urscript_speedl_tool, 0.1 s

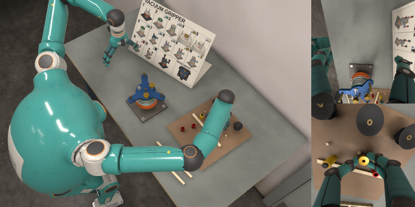R 272 1250 625, 0 100 0, 82 0 -57, 17, tips 0 -18 145, 12 16 146, -12 16 147. L -168 1120 931, -1 100 0, 82 1 57, 126, tips 0 84 140, 12 -83 141, -12 -83 141. Base. Camera 1284, 0 86 51, 100 0 0

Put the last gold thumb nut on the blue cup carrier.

speedl(in_tool([0.000, 0.000, -0.038, 0.00, 0.00, 0.00]), a=5) # right
rq_move(250) # right
set_thumb([0.000, 0.000, 0.000]) # right
set_index([0.000, 0.000, 0.000]) # right
set_middle([0.000, 0.000, 0.000]) # right
speedl(in_tool([0.000, 0.000, 0.000, 0.00, 0.00, 0.00]), a=5) # left
rq_move(0) # left
set_thumb([0.000, 0.000, 0.000]) # left
set_index([0.000, 0.000, 0.000]) # left
set_middle([0.000, 0.000, 0.000]) # left
set_base([0.000, 0.000, 0.00])
